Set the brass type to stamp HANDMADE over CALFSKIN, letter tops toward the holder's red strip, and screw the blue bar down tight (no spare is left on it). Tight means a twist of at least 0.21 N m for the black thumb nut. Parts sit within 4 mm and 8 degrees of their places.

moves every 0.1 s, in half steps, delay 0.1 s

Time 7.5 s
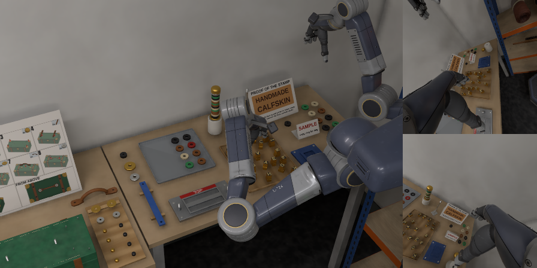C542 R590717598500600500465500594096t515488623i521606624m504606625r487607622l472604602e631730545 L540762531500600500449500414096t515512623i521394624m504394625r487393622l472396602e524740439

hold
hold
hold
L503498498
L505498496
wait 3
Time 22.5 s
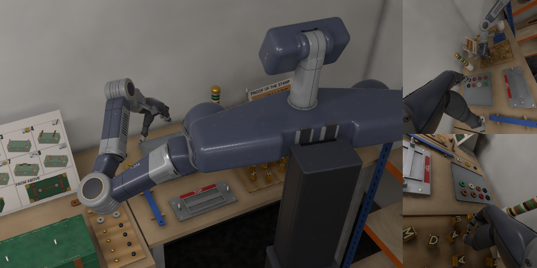C542 R537828594500600500402500520005t515533625i515561626m506543574r490540566l478539560e628762552 L462761548500600500440500420096t515512623i521394624m504394625r487393622l472396602e436740458

Rt500506498i501493498m500500499r500500499l501500499
Rt501511496i502488496m500500497r500500497l501500497
Rt502515495i503485494
Rm500500497r500500497
Ri502486495m500500497r500500497l501500497
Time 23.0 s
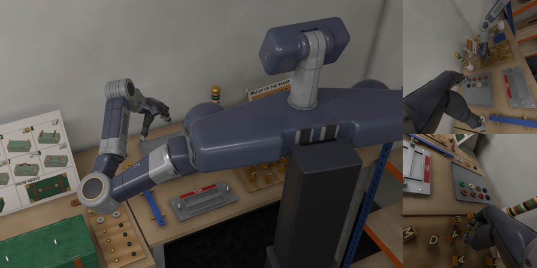C542 R537829594500600500402500520003t515534624i516560625m506544572r490540564l479539557e628762552 L462761548500600500440500420096t515512623i521394624m504394625r487393622l472396602e436740458

Rt501515495m500500497
R501484498m500500497r500500497
R501458498m500500497r500501497l500500498
R493434491501504498500
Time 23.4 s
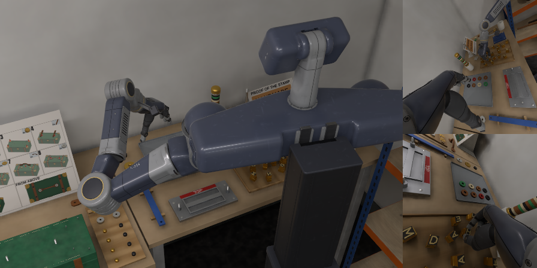C542 R537828594500600500402500520003t515534624i516560625m506544569r490540561l479539555e628762552 L462761548500600500440500420096t515512623i521394624m504394625r487393622l472396602e436740458

R478418473501514498500m500500497r500501497l500501498
R456422450500526500500e490502503
R435438432500540500500m500500497r500501498e462530488
R422454417500552500500l500501499
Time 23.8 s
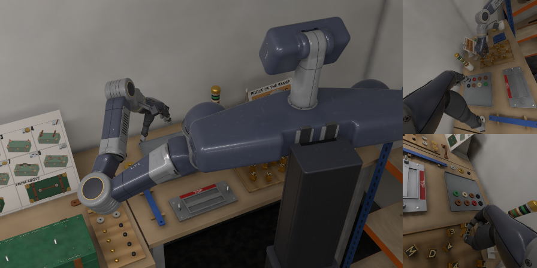C542 R532812589500600500405500530003t515534624i516560625m507544566r490541558l479540552e629760554 L462761548500600500440500420096t515512623i521394624m504394625r487393622l472396602e436740458

R419466405500558500500
R427478395500562500500m500501498r499501499l500501499
R441494385502562501500
R460518386502556501500e413530464
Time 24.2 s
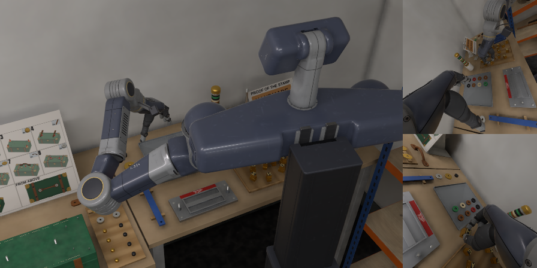C542 R515804569500600500425501566003t515534624i516560625m507544563r490542556l478541551e612769550 L462761547500600500440500420096t515512623i521394624m504394625r487393622l472396602e436740458

R482544398500546500500e438526461
R497564427500532500500e466524460
R505572463500518500500
R506566489
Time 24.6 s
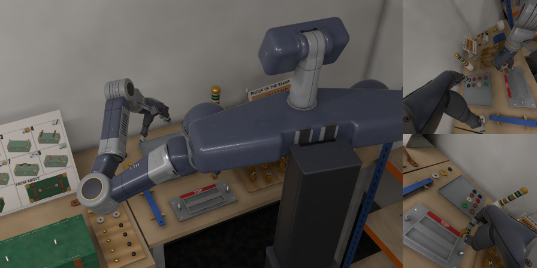C542 R509813548500600500452500588003t515534624i516560625m507545562r490542556l478541551e599775541 L462761547500600500440500420096t515512623i521394624m504394625r487393622l472396602e436740458

R507552498
R506534500
R504514499
hold
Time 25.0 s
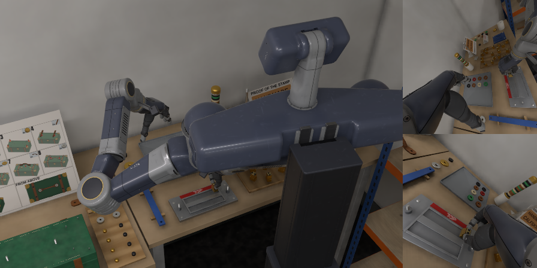C542 R510824547500600500455500589003t515534624i516560625m507545562r490542556l478541551e601778537 L462761548500600500440500420096t515512623i521394624m504394625r487393622l472396602e436740458

hold
Rt502514495r500501500l500501500
hold
hold
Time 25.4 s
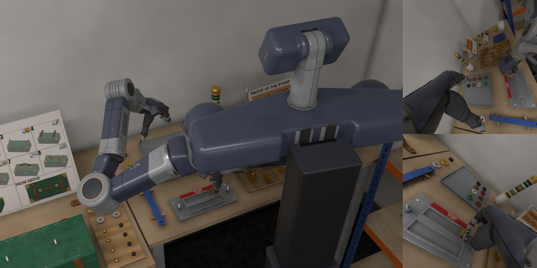C542 R510825547500600500454500589003t515534624i516560625m507545562r490542556l478542551e601778536 L462761547500600500440500420096t515512623i521394624m504394625r487393622l472396602e436740458

R504498499502502501500
R506500500504506501500
R506502500504506501500
R504504499
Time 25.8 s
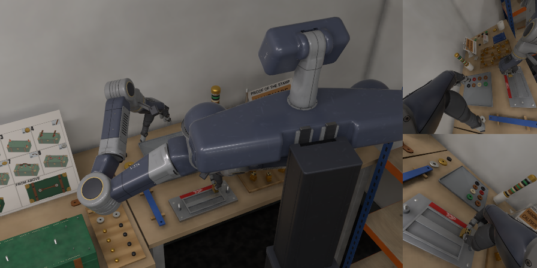C542 R511825548500600502457498590003t515534624i516560625m507545562r490543556l478542551e601778536 L462761548500600500440500420096t515512623i521394624m504394625r487393622l472396602e436740458

R503508499
R504508501
R504506501
hold
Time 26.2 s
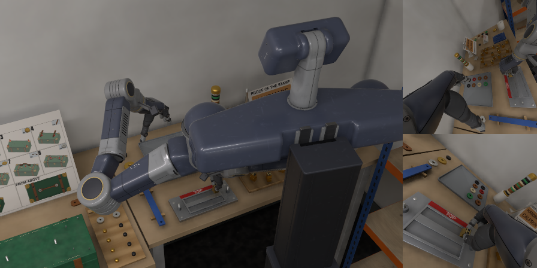C542 R511827548500600502457498590003t515534624i516560625m507545562r490543556l478542551e601778535 L462761548500600500440500420096t515512623i521394624m504394625r487393622l472396602e436740458

R504500499
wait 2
Rt501508498i501492498
Rt500501500i500499500
Rt500499500i500501500
Rt500497500i500502500
Rt500497500i500503500
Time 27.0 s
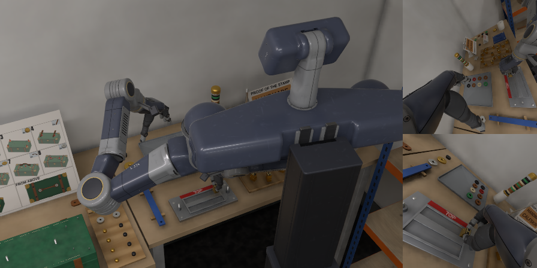C542 R511827548500600502457498590005t515533624i515561626m507545562r490543556l478542551e602779535 L462761547500600500440500420096t515512623i521394624m504394625r487393622l472396602e436740458

hold
Rm500500501r500500501l500500501
Rt500499500m500499505r500499502l501498503
Rm500497506r500498506l501497504
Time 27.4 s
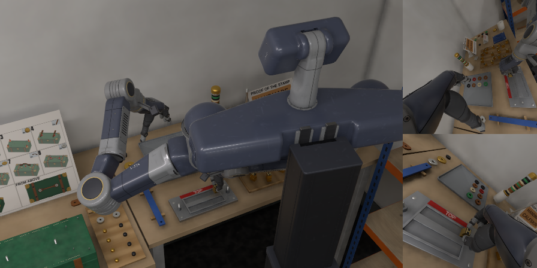C542 R511827548500600502457498590009t515530624i515564626m507545563r490543557l478542552e602779535 L462761548500600500440500420096t515512623i521394624m504394625r487393622l472396602e436740458

Rt500499500m500500506r500499504l500499504
R501486498m500500503l500500502
R501464498496500499500m500500502r500500502l500500502e494492517
R517450511496506499500m500500502e503492516
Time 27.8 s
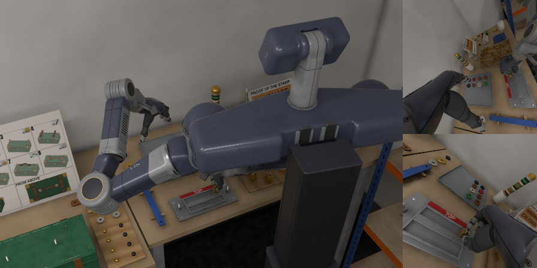C542 R511825548500600502457498590009t515530624i515564626m507544569r490541561l478540556e601778535 L462761547500600500440500420096t515512623i521394624m504394625r487393622l472396602e436740458

R549454530498516499500r500500502e530502500
R579468547500530500500m499500502r500500502l501500502e551510482
R598482559500542500500m499500502r500500502e556514469
R606490566500550500500m500500502r500500502e552514461
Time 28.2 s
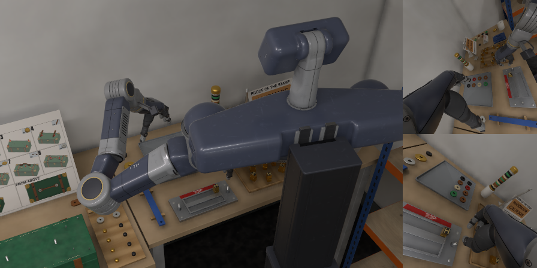C542 R523816556500600500472500596009t515529624i515564626m506543571r490541564l478540558e607779535 L462761548500600500440500420096t515512623i521394624m504394625r487393622l472396602e436740458

R607496568500554500500m500500502l500500501e543512462
R603500567500552500500m500500502r500499501e536508466
R597502561500546500500r500499501l500499501e530506470
R585506552501536498500
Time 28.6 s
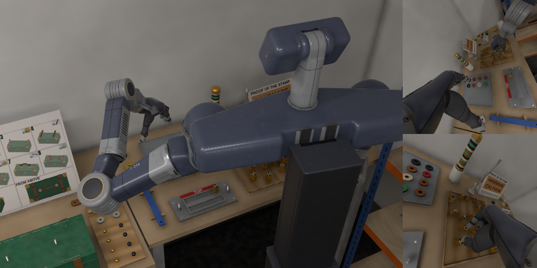C542 R545816571499600500511500599009t515529624i515564626m506543573r490541565l478540559e617781527 L462761547500600500440500420096t515512623i521394624m504394625r487393622l472396602e436740458

R572512543501526498500
R552518532501518498500
R527526514
R508526503500502500500
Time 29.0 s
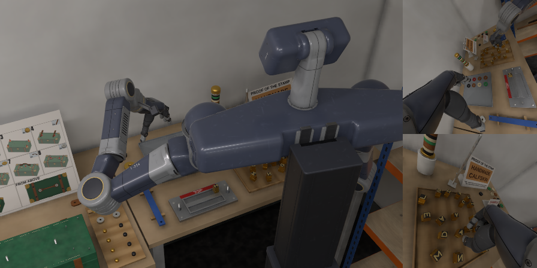C542 R558819579500600500528500596009t515529624i515564626m506543574r490540566l478539560e622782521 L462761548500600500440500420096t515512623i521394624m504394625r487393622l472396602e436740458

R501514498
hold
R503500499
hold
hold
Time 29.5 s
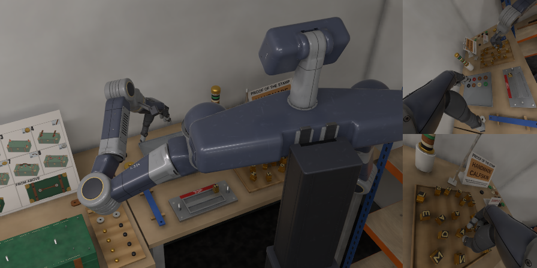C542 R558822579500600500528500596009t515529624i515564626m506543574r490540566l478539560e622783520 L462761547500600500440500420096t515512623i521394624m504394625r487393622l472396602e436740458

R499506502500502500500
R498514506
R500522506
R501526503502502501500e501500503
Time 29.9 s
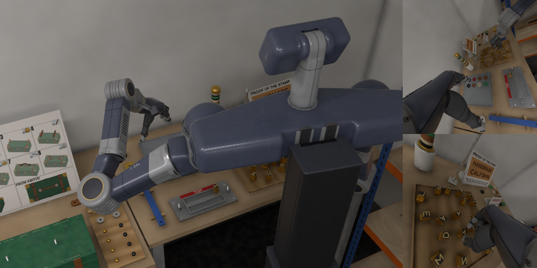C542 R558824580500600500529500596009t515529624i515564626m506543574r490540566l478539560e621783520 L462761547500600500440500420096t515512623i521394624m504394625r487393622l472396602e436740458

R503522499
R503514499
R501508496
hold
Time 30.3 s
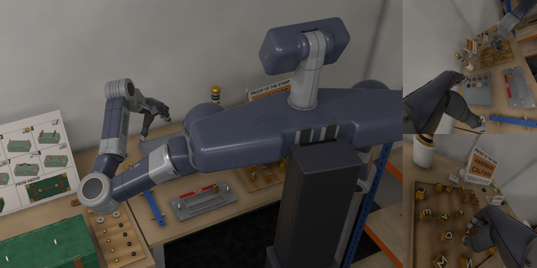C542 R558828580500600500530500595009t515529624i515564626m506543574r490540566l478539560e621783520 L462761548500600500440500420096t515512623i521394624m504394625r487393622l472396602e436740458

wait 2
Rt500504500i500494500
R503498499
Rt500504500i500493499
Rt501500500i500497499
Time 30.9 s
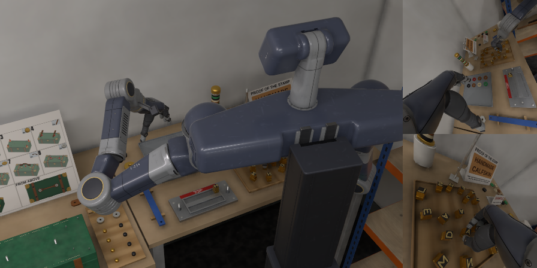C542 R558829580500600500530500595005t515532624i515561626m506543574r490540566l478539560e621783520 L462761548500600500440500420096t515512623i521394624m504394625r487393622l472396602e436740458

Rt501506498i501492497m500500499r500500499l501500499
Rt501512496i502488496m500500497r500500497l501500497
Rt501515495i502486495
Rm500500497r500500497
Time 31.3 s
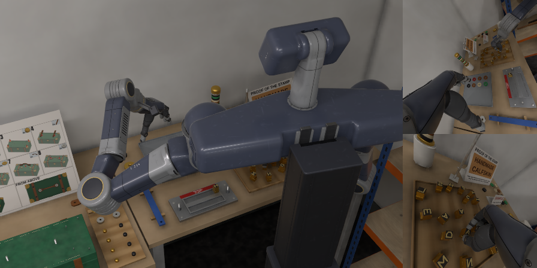C542 R558829580500600500530500595004t515532624i516559625m506543573r490540565l479539559e621783520 L462761548500600500440500420096t515512623i521394624m504394625r487393622l472396602e436740458

Rm500500497r500500497l501501497
Rm500500497
R503484499m500500497r500500497
R503460499m500500497r500501497l500500498
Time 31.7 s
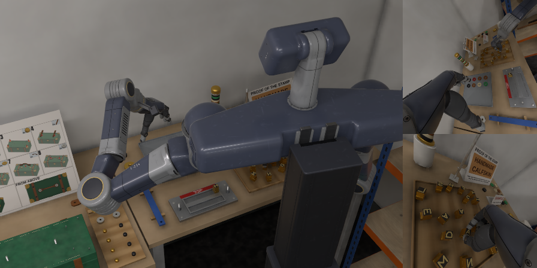C542 R558829580500600500530500595003t515533624i516559625m506543569r490540561l479540555e621783520 L462761548500600500440500420096t515512623i521394624m504394625r487393622l472396602e436740458

R489444490500496500500
R465440474500488500500m500500497r500501497l500500498
R437450456500476500500e479490541
R414468439498464499500e471488545
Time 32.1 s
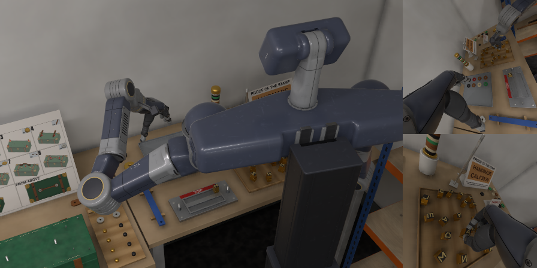C542 R554818578500600500526500597003t515533624i516559625m506544566r490541558l479540553e620782523 L462761548500600500440500420096t515512623i521394624m504394625r487393622l472396602e436740458

R402484431500456500500m500501498r500501499l500501499e462488541
R396492429500450500500e456488539
R396494429500448500500e452486540
R396496429500448500500m500501499r499501499l500501499e443482539
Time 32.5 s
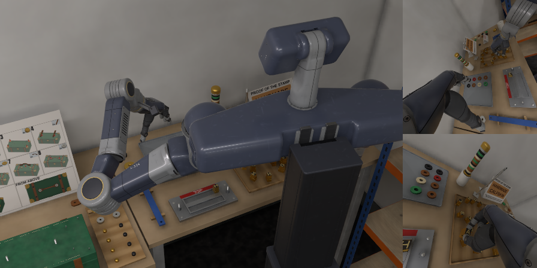C542 R533814564501600500495500600004t515533624i516559625m506544564r490542557l479541552e612780532 L462761548500600500440500420096t515512623i521394624m504394625r487393622l472396602e436740458

R402500431499454502500e438480535
R409504435499462502500
R430518452499472502500
R463538474499486502500
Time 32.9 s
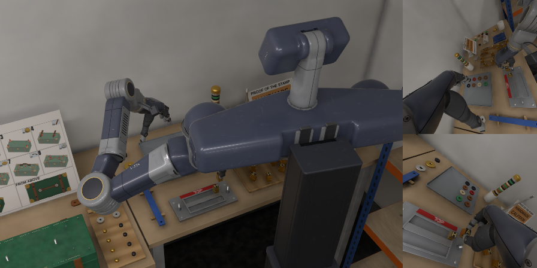C542 R512814549501600500461500592004t515533624i516559625m507545563r490542556l478542551e598776540 L462761548500600500440500420096t515512623i521394624m504394625r487393622l472396602e436740458

R489548490499494502500
R503544497
R508530501
R506514502
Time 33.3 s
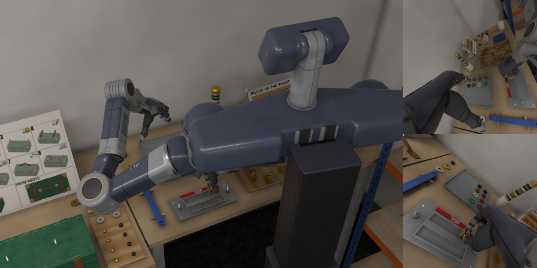C542 R506823545501600500455500589004t515533624i516559625m507545563r490542556l478542551e596776538 L462761547500600500440500420096t515512623i521394624m504394625r487393622l472396602e436740458

hold
hold
hold
hold
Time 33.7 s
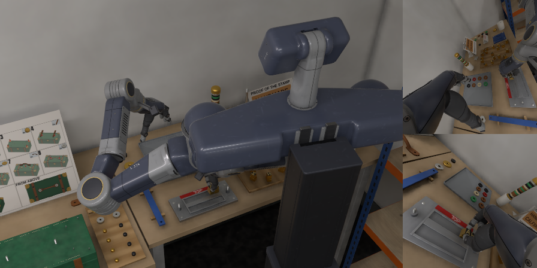C542 R507825545501600500455500589004t515533624i516559625m507545563r490542556l478542551e597777537 L462761547500600500440500420096t515512623i521394624m504394625r487393622l472396602e436740458

hold
R506498502501504503500
R507500505503506503500e503500503
R506502502
R504506501
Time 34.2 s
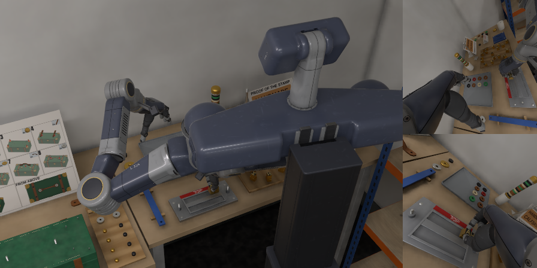C542 R507825546499600501457499590004t515533624i516559625m507545563r490542556l478542551e597777537 L462761547500600500440500420096t515512623i521394624m504394625r487393622l472396602e436740458

R504508501
R504508499
R503504499
hold
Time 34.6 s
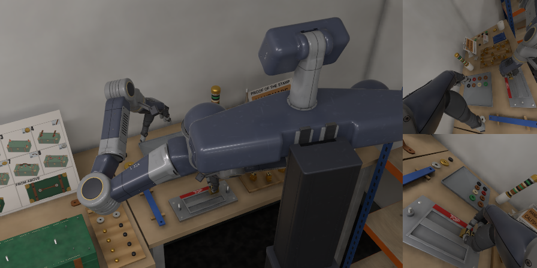C542 R508827546499600501457499590004t515533624i516559625m507545563r490542556l478542551e598777537 L462761548500600500440500420096t515512623i521394624m504394625r487393622l472396602e436740458

hold
Rt502510497i502490497
Rt501503499i501497499
Rt500499500i500501500
Rt499498500i499502500
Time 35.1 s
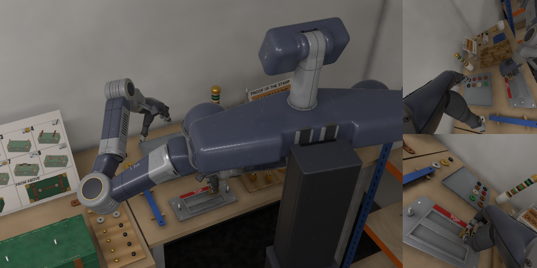C542 R508827547499600501457499590006t515532624i516560626m507545563r490542556l478542551e598777537 L462761548500600500440500420096t515512623i521394624m504394625r487393622l472396602e436740458

Rt500497500i499503500
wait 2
Rt500501500i500503500m500498504r500500503l500499504
Rt500500501m500499504r500499504l500499503
Rm500500506r500498507l501498506
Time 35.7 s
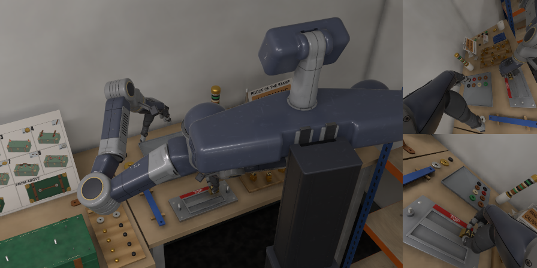C542 R508827547499600501457499590010t515529624i515563626m507545563r490542556l478541551e598777537 L462761548500600500440500420096t515512623i521394624m504394625r487393622l472396602e436740458

R503494499m500500503r500500504l500500503
R503474499498500499500m500498505r500500504l500500503
R504452506m500498504r500500502l500500502
R521452537m500500505r500500502
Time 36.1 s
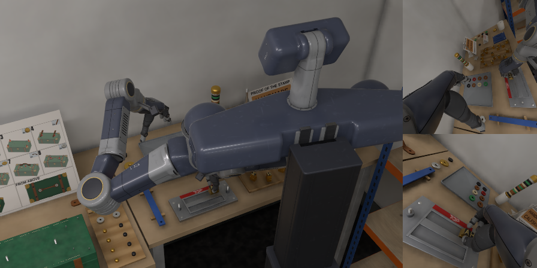C542 R508825547499600501457499590010t515529625i515565626m507544569r490541563l478540557e597777538 L462761547500600500440500420096t515512623i521394624m504394625r487393622l472396602e436740458

R539466574m500500502r500500502e542492519
R553480600m500501502l501500501e555490520
R558488610500502500500r500499501e556488516
R559494613500508500500r500499501e546488514
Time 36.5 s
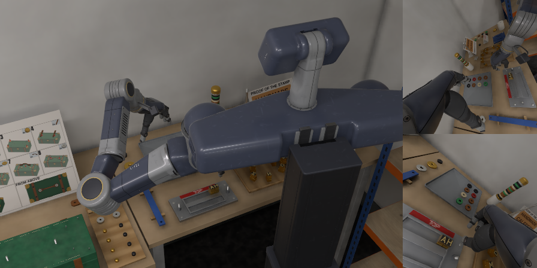C542 R514817561500600500457499590010t515529625i515565626m507543573r490541565l478540558e605775541 L462761547500600500440500420096t515512623i521394624m504394625r487393622l472396602e436740458

R557496614500518500500l500499501e531486515
R557496614500538500500e508488518
R557496612500556500500e489486524
R554500604500560500500e478482526
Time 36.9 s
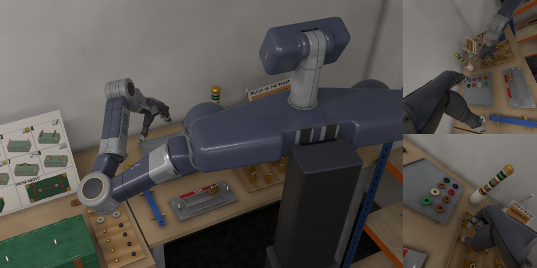C542 R527816586500600500472500596010t515529625i515565626m507543574r490540566l478539560e612773544 L462761548500600500440500420096t515512623i521394624m504394625r487393622l472396602e436740458

R550502597502556501500e473480527
R544506579502542501500e479482524
R535512562501528498500
R521520535501514498500
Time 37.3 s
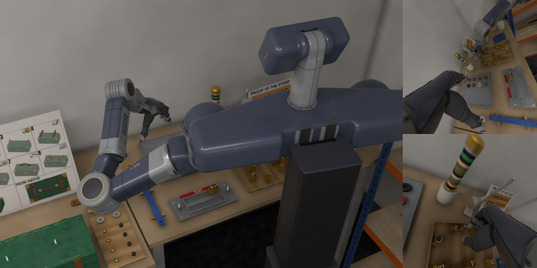C542 R537817607499600500511500599010t515529625i515565626m507543574r490540566l478539560e608769550 L462761548500600500440500420096t515512623i521394624m504394625r487393622l472396602e436740458

R508526513502504501500
R502518501
hold
hold
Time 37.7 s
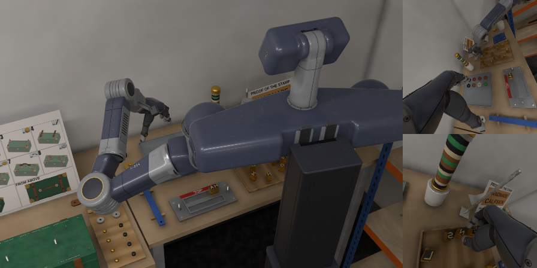C542 R539822612500600500518500598010t515529625i515565626m507543574r490540566l478539560e606768550 L462761547500600500440500420096t515512623i521394624m504394625r487393622l472396602e436740458

R503500499
hold
R499508502500502500500
R496516505500504500500
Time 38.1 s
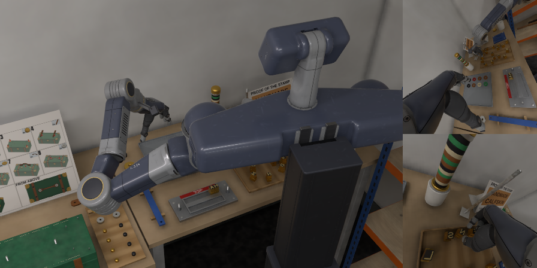C542 R539822612500600500518500598010t515529625i515565626m507543574r490540566l478539560e606769550 L462761548500600500440500420096t515512623i521394624m504394625r487393622l472396602e436740458

R497522503
R502526501500502500500
R503522499
R503514499
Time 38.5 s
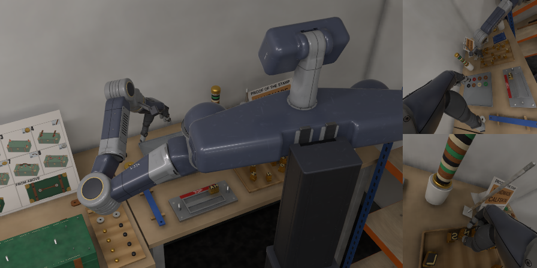C542 R539827613500600500520500598010t515529625i515565626m507543574r490540566l478539560e604769550 L462761548500600500440500420096t515512623i521394624m504394625r487393622l472396602e436740458

R503506499
hold
hold
Rt500506500i500495500
Rt500507500
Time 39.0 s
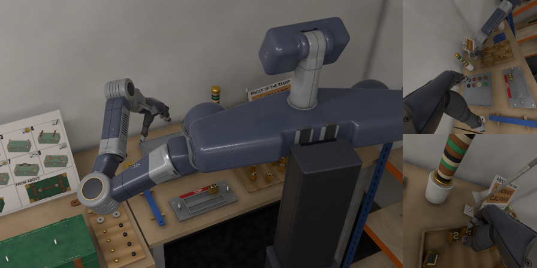C542 R539829613500600500520500598010t515529625i515565626m507543574r490540566l478539560e603769550 L462761547500600500440500420096t515512623i521394624m504394625r487393622l472396602e436740458

Ri500494500
Rt500503499i500497499
Rt501507498i501493498m500500499r500500499l501500499
Rt501512496i502488496m500500497r500500497l501501497
Rt502516495i503485495
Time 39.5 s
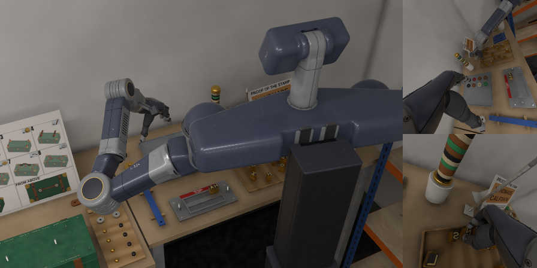C542 R539829613500600500520500598004t515534625i515561626m507544574r490540566l479539559e603769550 L462761548500600500440500420096t515512623i521394624m504394625r487393622l472396602e436740458

Rm500500497r500500497
R501494498t501516495i502485495m500500497r500500497l501500498
R501472498m500500497l501500498
R500448494m500500497r500500497l500500498
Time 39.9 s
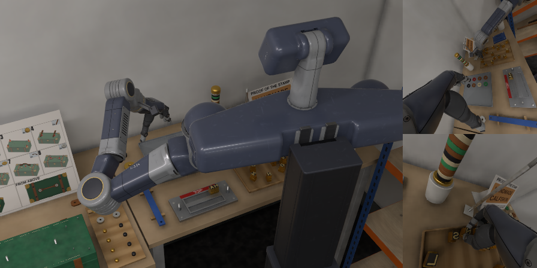C542 R538828613500600500520500598002t515535625i516560626m507544570r490540562l479540556e603769550 L462761548500600500440500420096t515512623i521394624m504394625r487393622l472396602e436740458

R489440471t502515495m500500497r500500497l500500498e504492508
R472444441
R455462414m500500497r500501497l500501498
R445482393
